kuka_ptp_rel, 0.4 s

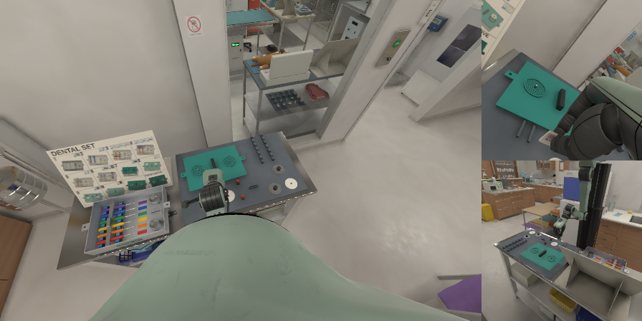R joints -12 -13 136 -7 -80 9, 468 77 974, 10 0 -100, 99 4 10, 0, tips 19 47 149, 22 64 150, 8 53 76, -14 50 68. Torso joints 730. Base. Camera 101 -8 1699, 57 -6 -82, -11 -99 0

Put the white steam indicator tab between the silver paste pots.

PTP_REL {A1 -18.12, A2 3.02, A3 -2.36, A4 -11.82, A5 -4.32, A6 15.06}
GRIP(0.2)
SET_ring({ring_x 0.0, ring_y 0.9, ring_z -0.3})
